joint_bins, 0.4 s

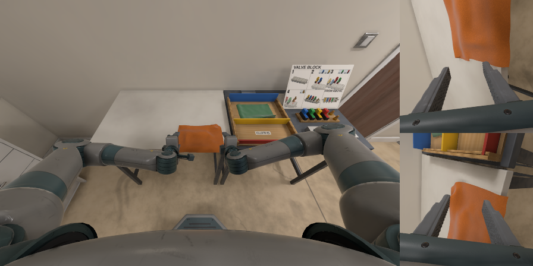R joints 63 36 -108 132 -2 -95 14, 552 -136 81, 80 0 -60, -60 -1 -80, 62. L joints 53 35 -96 131 -4 -97 5, 551 121 84, 80 1 -60, -60 0 -80, 62. Torso joints 797. Base. Head 0 52. Camera 130 0 687, 61 0 -79, 0 -100 0

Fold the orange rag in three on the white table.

93 119 102 109 37 103 136 123 101 122 93 109 35 116 147 124 128 128 128 128 128 128
